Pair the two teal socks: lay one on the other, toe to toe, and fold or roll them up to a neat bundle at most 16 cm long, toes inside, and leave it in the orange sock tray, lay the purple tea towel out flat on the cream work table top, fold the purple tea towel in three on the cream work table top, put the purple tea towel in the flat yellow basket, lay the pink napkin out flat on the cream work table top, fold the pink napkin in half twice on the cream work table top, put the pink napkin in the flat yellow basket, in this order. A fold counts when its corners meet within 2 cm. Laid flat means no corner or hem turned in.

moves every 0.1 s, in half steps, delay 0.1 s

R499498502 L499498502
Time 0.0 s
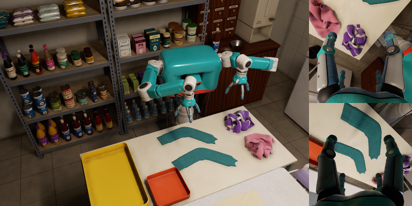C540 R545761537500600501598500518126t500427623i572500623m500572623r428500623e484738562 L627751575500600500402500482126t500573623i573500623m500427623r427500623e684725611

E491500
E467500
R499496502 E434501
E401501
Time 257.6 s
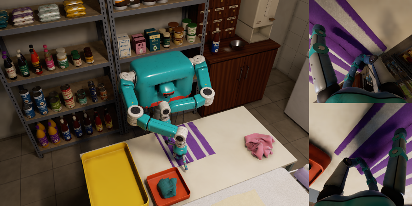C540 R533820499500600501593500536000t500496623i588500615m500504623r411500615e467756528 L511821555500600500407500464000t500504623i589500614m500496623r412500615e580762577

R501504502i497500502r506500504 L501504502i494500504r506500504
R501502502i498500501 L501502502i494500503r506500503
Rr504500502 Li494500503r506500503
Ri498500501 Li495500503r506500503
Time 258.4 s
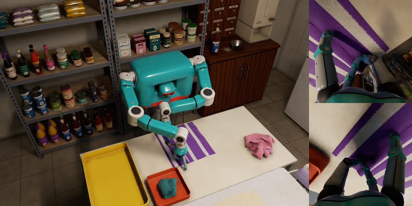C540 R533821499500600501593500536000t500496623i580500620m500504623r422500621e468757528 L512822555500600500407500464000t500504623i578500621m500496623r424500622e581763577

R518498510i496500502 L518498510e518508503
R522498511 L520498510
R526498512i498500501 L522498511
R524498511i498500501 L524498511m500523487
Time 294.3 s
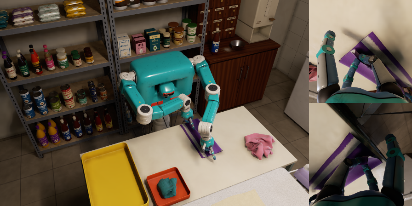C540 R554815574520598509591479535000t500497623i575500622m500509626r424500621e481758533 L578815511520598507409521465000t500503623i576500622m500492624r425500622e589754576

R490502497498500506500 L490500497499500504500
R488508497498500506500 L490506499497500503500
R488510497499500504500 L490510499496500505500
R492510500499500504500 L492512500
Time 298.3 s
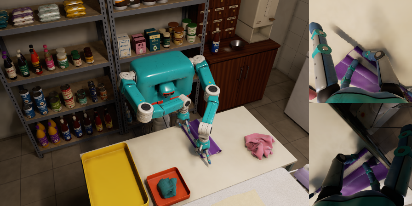C540 R543819570501600501593499536018t500484623i596500608m500516623r404500609e481755533 L567819508501600500407501464018t500516623i594500610m500484623r404500608e587757576

R494496498499500504500 L494496498498500501500
hold
hold
hold
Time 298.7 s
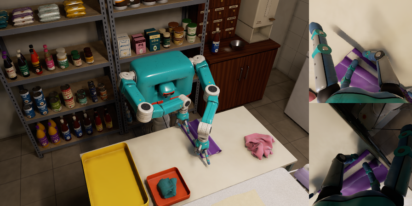C540 R543818570499600501593500536018t500484623i596500608m500516623r404500609e481754533 L567819507500600499407500464018t500516623i594500610m500484623r404500608e587757576

R499498502
R503496503 L503496503
R509490505 L510490507
R519486506 L517486513e536504506
R527484508 L524484518
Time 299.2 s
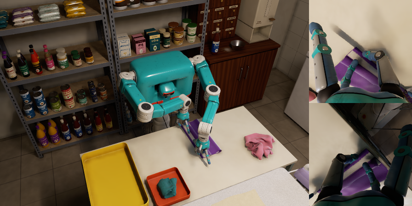C540 R544817570499600501593500536018t500484623i596500608m500516623r404500609e483754534 L568818508501600499407500464018t500516623i594500610m500484623r404500608e591757577

R531486509 L527484521
R533488508 L529488521
R537494509 L531494524
R543498511 L536496527
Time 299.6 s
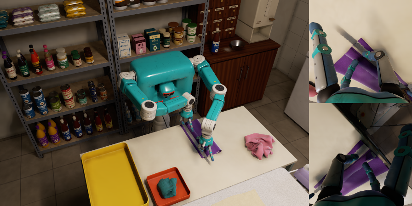C540 R551815571499600501593500536018t500484623i596500608m500516623r404500609e489753537 L574816512500600499407500464018t500516623i594500610m500484623r404500608e602757580

R545500511 L538498528
R545500511 L538502526
R541502508 L535502523
R536504506 L531502522
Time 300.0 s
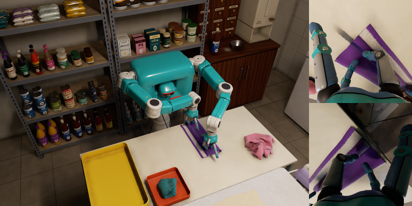C540 R561816573499600501593501536018t500484623i596500608m500516623r404500609e497754543 L583816517500600499407500464018t500516623i594500610m500484623r404500608e612757584

R526506504 L525506520
R516512501 L516512515
R509518498 L509514511
R504518499 L506514508
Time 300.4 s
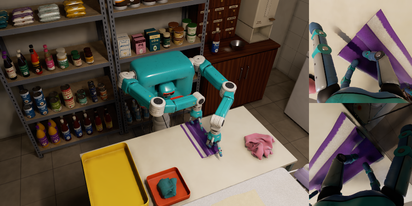C540 R566818574499600501593501536018t500484623i596500608m500516623r404500609e500755546 L587818521500600499407500464018t500516623i594500610m500484623r404500608e616758587

R502510499 L505508506
L501502502
R499498502
hold
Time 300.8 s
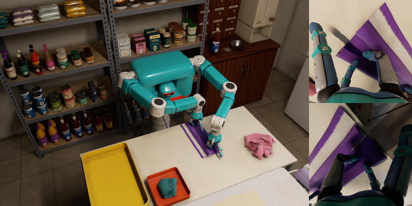C540 R567821573499600501593500536018t500484623i596500608m500516623r404500609e500757546 L588821521500600499407500464018t500516623i594500610m500484623r404500608e617760588

hold
R494498500 L492498498
R488498499 L485498495
R481498494 L479496494
R478498491 L475496493
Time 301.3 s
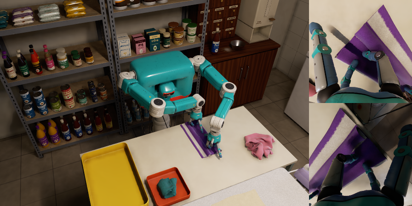C540 R566821573499600501593500536018t500484623i596500608m500516623r404500609e499757546 L587821521500600499407500464018t500516623i594500610m500484623r404500608e616760587

R475498493 L475498493
R475498493e480494482 L475498493
R477498493 L473498492
R477496493 L475498493
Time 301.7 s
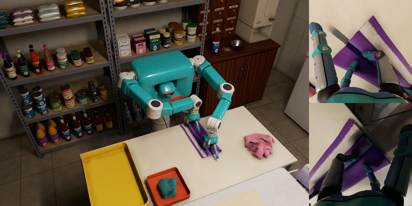C540 R561821571500600501593500536018t500484623i596500608m500516623r404500609e495757542 L582821519500600499407500464018t500516623i594500610m500484623r404500608e612760585

R481496494 L481498494
R487498496 L487498496
R494498498 L492498498
Lt500501500
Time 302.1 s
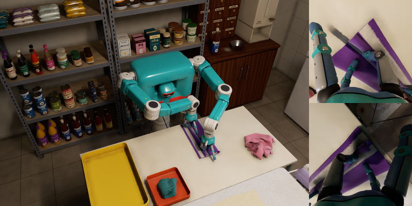C540 R557821570499600501593500536018t500484623i596500608m500516623r404500609e492756539 L577821517500600499407500464018t500515623i594500610m500484623r404500608e608760583

hold
R499496502
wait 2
Lt500500501
hold
R496498501 L496496501
R492498500 L492494500
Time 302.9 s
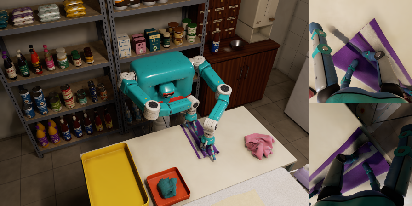C540 R556821569499600501593500536018t500484623i596500608m500516623r404500609e492756539 L577821517500600499407500464018t500516623i594500610m500484623r404500608e608760583

R488498497 L487492496t500501500
R485498495 L481494494
R483496495 L477496493
R481496494 L477496493
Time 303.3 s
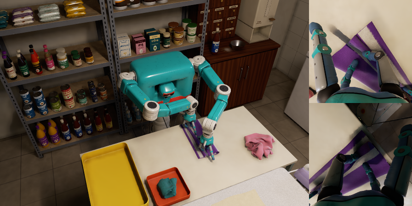C540 R554821569499600501593500536018t500484623i596500608m500516623r404500609e490756538 L574820516500600499407500464018t500516623i594500610m500484623r404500608e605760582

R478496496 L475496493
R479496494 L473498492t500499500
R479496494 L473498492
R477498493 L474496490
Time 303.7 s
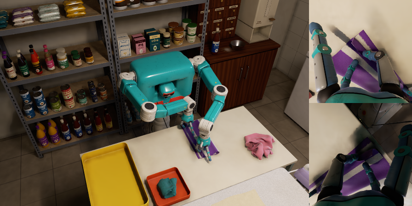C540 R549821567499600501593500536018t500484623i596500608m500516623r404500609e485756535 L568820514500600499407500464018t500516624i594500610m500484623r404500608e599760579

R481498494 L477496493
R485498495 L485496495
L492498498
hold
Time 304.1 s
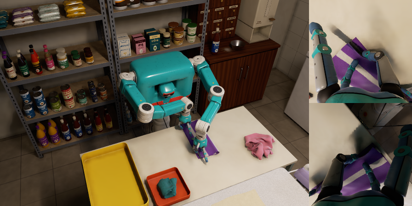C540 R546821565499600501593500536018t500484623i596500608m500516623r404500609e482756533 L564820512500600499407500464018t500515624i594500610m500484623r404500608e594760578

hold
R492496498 L494496500
R485496494 L487496496
R478494491 L479494494
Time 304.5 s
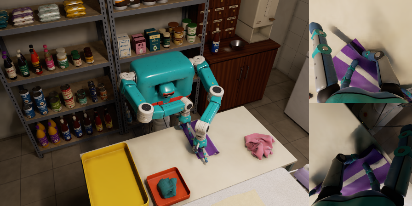C540 R545821565499600501593500536018t500484623i596500608m500516623r404500609e481756533 L564820512500600499407500464018t500515624i594500610m500484623r404500608e594760578

R475492493 L479494494
R475488493 L480494496
R475484493 L482492497
R475476493 L482486497
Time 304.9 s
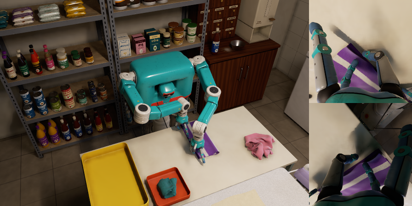C540 R540819563499600501593500536018t500484623i596500608m500516623r404500609e475754530 L559820510500600499407500464018t500515624i594500610m500484623r404500608e588759577

R475470493 L485480495
R474470490e474476490 L490476499
R472474490 L493476502
R471476491 L499474504
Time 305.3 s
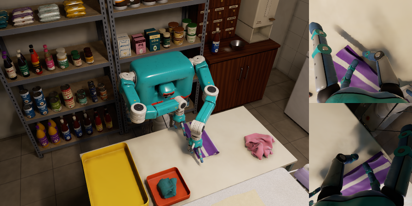C540 R535814561499600501593500536018t500484623i596500608m500516623r404500609e471751529 L557817510500600500407500464018t500515624i594500610m500484623r404500608e585757576

R469476491 L502476507
R467476490 L506476508
R467476492 L509476511
R465476492 L511478512
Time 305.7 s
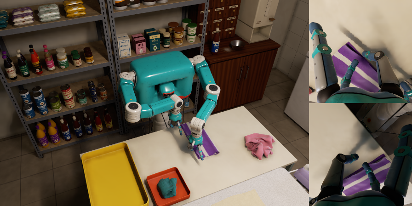C540 R528810559500600501593500536018t500484623i596500608m500516623r404500609e464748527 L557812511500600499407500464018t500515624i594500610m500484623r404500608e588754576

R463474491 L516478511
R463476491 L517478513
R467478490 L521480514
R475484493 L519484514
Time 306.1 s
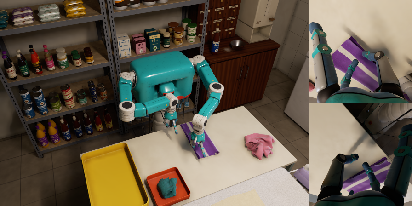C540 R519804556500600500593500536018t500484623i596500608m500516623r404500609e453744525 L561807513501600499407500464018t500515624i594500610m500484623r404500608e596752578

R482488497 L512488510
R490494499 L505492506
L501496502
hold
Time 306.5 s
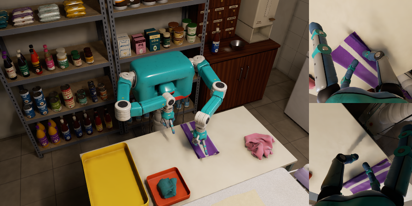C540 R516802555500600501593500536018t500484623i596500608m500516623r404500609e451743525 L563806515500600499407500464018t500515624i594500610m500484623r404500608e598752578

hold
R507496506500494500500t500495500m500505500 L501496502500494500500t500505500m500496501
R516496511500484500500t500492500m500508500 L506498502500486500500t500508500m500492501
R525498514500476500500 L512498503500478500500m500493500
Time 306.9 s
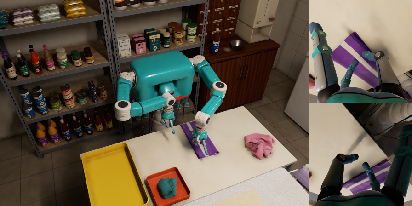C540 R517803555499600501593500538020t500483623i596500608m500517623r404500609e451743525 L563806515500600499407500463019t500516624i594500610m500483623r404500608e598752578

R531500515500470500500 L513498504500472500500
R534500518500466500500 L513498504500468500500
R534500518500466500500 L513500504500468500500m500499500
R532500518500466500500 L513498504500468500500
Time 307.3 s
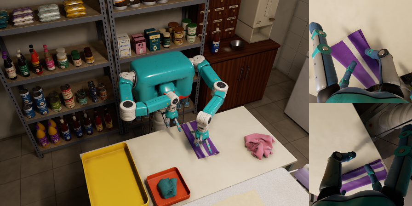C540 R524803559499600501580500560033t500477623i596500608m500524623r404500609e461744526 L566806515500600500418500442033t500523624i595500610m500476623r404500608e601752579

R532500518501464498500 L514498502500468500500
R532498518499464498500 L513498504500468500500
R532498518498466499500 L512500503500466500500
R532500520500466500500 L512500503500466500500
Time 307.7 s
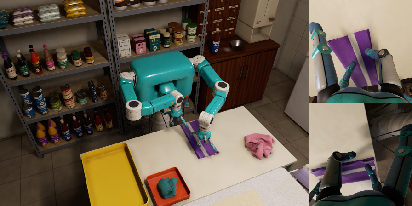C540 R531803562499600500562500579034t500477623i596500608m500524623r404500609e469745528 L569806515500600500435500424033t500523624i595500610m500476623r404500608e603752580

R532502520500466500500 L512500503500468500500
R532502518500464500500 L511500505500468500500
R532502518500464500500 L509500505500468500500
R532502518500466500500e533498514 L509500505500468500500
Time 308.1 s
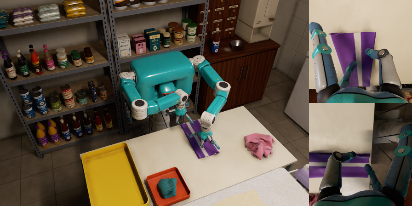C540 R538804566499600500539500592034t500477623i596500608m500524623r404500609e477746531 L572807516500600500456500410033t500523624i595500610m500476623r404500608e605753581

R532502518501466498500 L507502504500468500500e507510504
R532504518501466498500 L509502505498468499500
R532504518500466500500 L509502505500468500500
R533504516498466499500 L508502502500470500500
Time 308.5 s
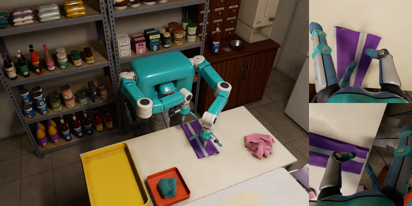C540 R546806569499600500514500599034t500477623i596500608m500524623r404500609e484746534 L574808517500600500479500402033t500523624i595500610m500476623r404500608e607754581

R532506518498466499500 L507506504500470500500
R534510518500468500500 L507508504500470500500
R536514519500472500500 L507510504500472500500
R534520518501472498500 L505512504500472500500
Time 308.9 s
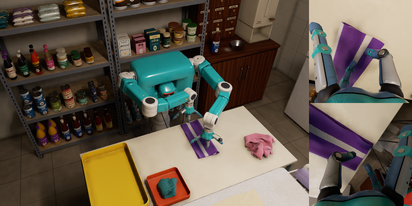C540 R552807572499600500491500600034t500477623i596500608m500524623r404500609e490747537 L575810517500600500499500400033t500523624i595500610m500476623r404500608e608755582

R530526517501474498500 L505512504501472498500
R521532513500480500500 L505512504501474498500
R512536508500486500500 L503512503500476500500
R503534503498492499500 L503510503500480500500
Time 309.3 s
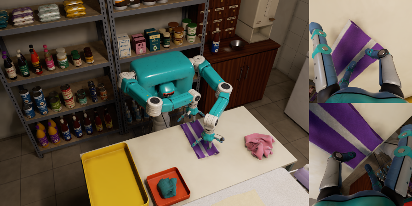C540 R559813575499600500473500596034t500477623i596500608m500524623r404500609e496751542 L577813517501600501519500402033t500523624i595500610m500476623r404500608e608757582

R499528502 L501506502498486499500
R498514501
L499498502500498500500
R500498500
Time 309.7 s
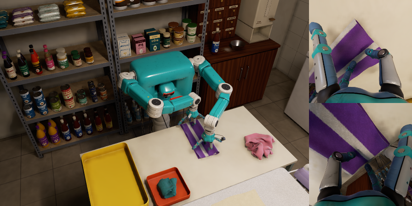C540 R559820576499600499470500595034t500477623i596500608m500524623r404500609e496755543 L577815518501600500530500405033t500523624i595500610m500476623r404500608e609758583

hold
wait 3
L498496501
hold
hold
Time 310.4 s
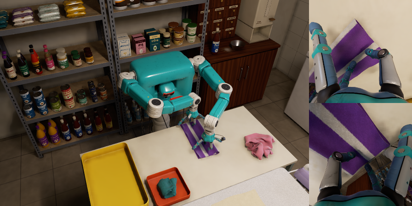C540 R559820575499600499470500595034t500477623i596500608m500524623r404500609e496755543 L577815518501600500530500405033t500523624i595500610m500476623r404500608e608758583

hold
R499502502
R500506500
R500510500
R498510499
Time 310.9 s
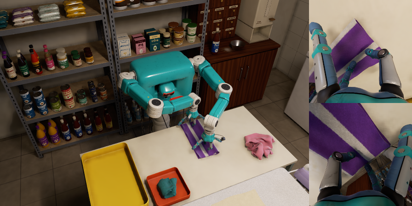C540 R559821575499600499470500595034t500477623i596500608m500524623r404500609e496755543 L577815518501600500530500405033t500523624i595500610m500476623r404500608e608758583

R498508501
R498506499
R500504500
R500502500500500500500m500500501
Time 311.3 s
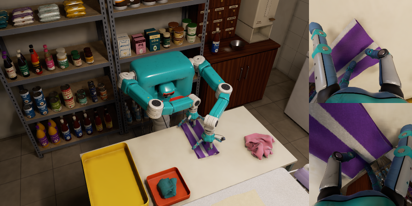C540 R559823575499600499470500595033t500477623i596500608m500524623r404500609e496757543 L577815518501600500530500405033t500523624i595500610m500476623r404500608e608758583

L500496500
hold
Rt500503501m500497501
Rt500504501m500496501
Rt500505500
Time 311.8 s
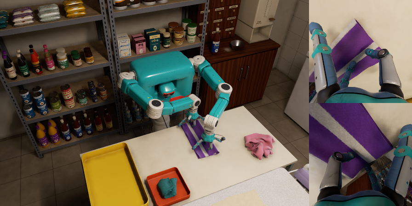C540 R559823575499600500470500595030t500478623i596500608m500522623r404500609e496757543 L577815517501600500530500405033t500523624i595500610m500476623r404500608e608758583

Rt500506499m500496500
Rt500506499m500495500
Rt500505500
Rt500505500m500496500
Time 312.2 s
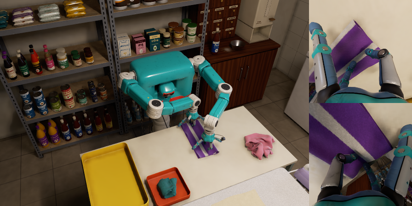C540 R559823575499600500470500595020t500484623i596500608m500518623r404500609e496757543 L577815517501600500530500405033t500523624i595500610m500476623r404500608e608758583

Rt500505500m500501500
R498502499t500506499
Rt500502499m500498500
Rt500507496i498500502m500488496r501500501
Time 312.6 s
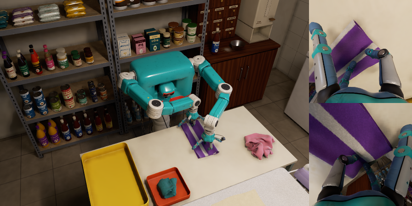C540 R560823575499600500470500595018t500487624i596500608m500519623r404500609e496757543 L577815517501600500530500405033t500523624i595500610m500476623r404500608e608758582

Rt500512492i496500503m500480490r503500503
Rt500515491i495500504m500478487r505500504
Ri495500504m500485491r505500504
Rt500507496i495500504m500490494r505500504
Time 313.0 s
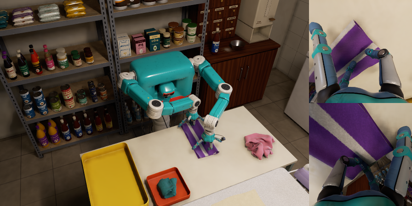C540 R559823575499600500470500595000t500496618i592500612m500505617r408500612e496757543 L577815517501600500530500405033t500523624i595500610m500476623r404500608e608758583

Ri495500504r505500504
Rt500497505i506500495m500505506r494500495 L499498502
Rt500498504
Rt500501503m500503504
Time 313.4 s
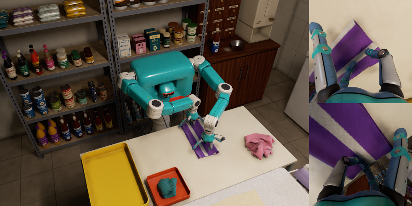C540 R559823575499600500470500595000t500496622i593500611m500507621r407500611e496757543 L577815517501600500530500405033t500523624i595500610m500476623r404500608e608758583

Rt500503501m500499502
R499494502t500504501m500498502e500490500
R497490503496500499500t500504500m500497501
R496486505m500494501
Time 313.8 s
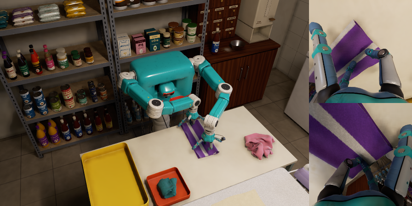C540 R559822575500600498470501595000t500497624i596500609m500508624r404500608e496755543 L577815517501600500530500405033t500523624i595500610m500476623r404500608e608758583

R497484503496500499500t500504499m500492501
R499486502m500491500
Rt500510494i499500501m500486491r501500501
Rt500517490i497500503m500476485r504500504
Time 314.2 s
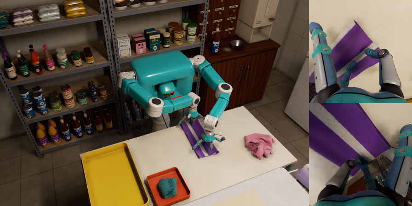C540 R559820575500600497470503595000t500496626i596500609m500506628r404500608e496753543 L577815517501600500530500405033t500523624i595500610m500476623r404500608e608758583

Rt500502498i496500503m500497497r505500504
Rt500500499i497500503m500497497r504500503
Ri500500501r500500499
R499498502498500499500t500500499i501500499m500498497r498500498
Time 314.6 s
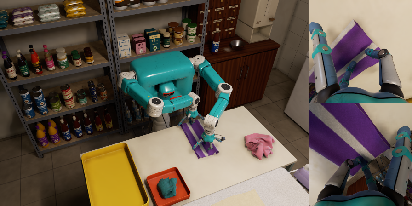C540 R559820575500600497470503595000t500496625i593500611m500506626r409500612e497753543 L577815517501600500530500405033t500523624i595500610m500476623r404500608e608758583

R497498503t500493499i501500499m500505498r497500498
R496498507499500498500t500485499i503500497m500514498r497500498
R496500507499500498500t500481499i502500498m500518498r497500498
R498500506498500499500
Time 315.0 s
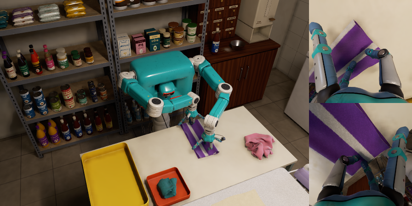C540 R558820576501600496470505595020t500483623i592500612m500516623r404500609e496753542 L577815517501600500530500405033t500523624i595500610m500476623r404500608e608758583

Rm500509500
hold
hold
hold
R499500504
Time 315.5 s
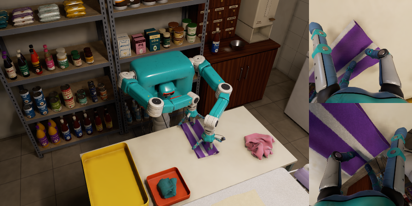C540 R559820576501600495470505595036t500476623i590500614m500525623r403500608e497753543 L577815517501600500530500405033t500523624i595500610m500476623r404500608e608758583

R497504503
R497508503
R499508502
R501506502
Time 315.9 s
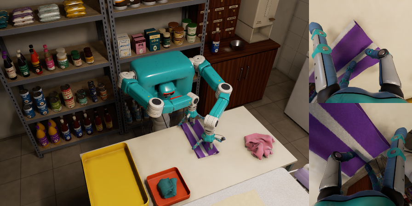C540 R558822577501600495470505595036t500476623i590500614m500525623r403500608e497754543 L577815517501600500530500405033t500523624i595500610m500476623r404500608e608758583

R499504502
R500502500
R500500500
hold
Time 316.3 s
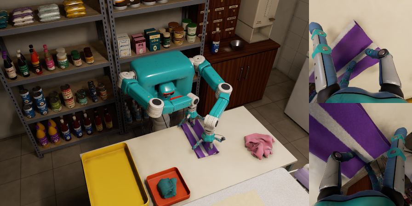C540 R558823577501600495470505595035t500476623i590500614m500525623r403500608e497755543 L577815517501600500530500405033t500523624i595500610m500476623r404500608e608758583

hold
Rt500504500i506500495m500496500
hold
Rt500504500m500496500
Rt500505500m500496500
Rm500496500
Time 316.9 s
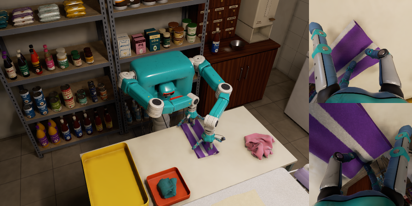C540 R558823577501600495470505595028t500479623i595500609m500521623r403500608e497755543 L577815517501600500530500405033t500523624i595500610m500476623r404500608e608758583

Rt500505500m500496500
Rt500505500m500495500
Rt500506500m500495500
Rt500506499m500494499
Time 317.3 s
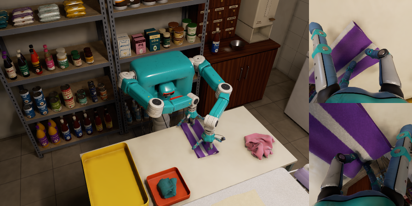C540 R558823577501600495470505595022t500483624i596500609m500519624r403500608e497755543 L577815517501600500530500405033t500523624i595500610m500476623r404500608e608758583

Rt500507499m500493499
Rt500507499m500498499
Rt500503499m500497499
Rt500506497i499500501m500491496r501500501
